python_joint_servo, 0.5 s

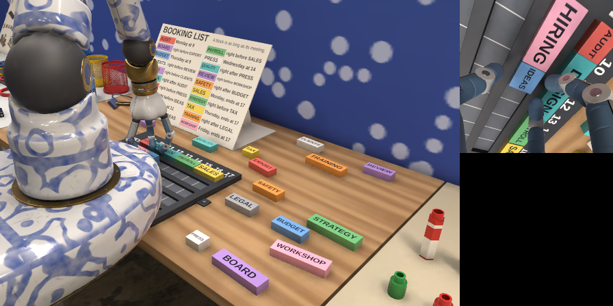R joints -45 39 -10 121 12 17 26, 392 225 45, 8 0 -100, 100 0 8, 41, tips 0 -47 147, 17 10 147, -17 9 146. Torso joints 565. Base. Camera -199 -583 514, 66 61 -44, 68 -73 1
arm.servo_j([-0.782, 0.680, -0.180, 2.112, 0.210, 0.301, 0.449])
arm.gripper.move(0.041)
arm.move_thumb(0.000, -0.047, 0.147)
arm.move_index(0.017, 0.010, 0.147)
arm.move_middle(-0.017, 0.009, 0.146)
torso.move(0.565)
base.move(0.000, 0.000, 0.000)

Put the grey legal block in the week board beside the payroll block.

arm.servo_j([-0.605, 0.560, -0.164, 2.246, 0.172, 0.276, 0.308])
arm.gripper.move(0.040)
arm.move_index(0.016, 0.009, 0.147)
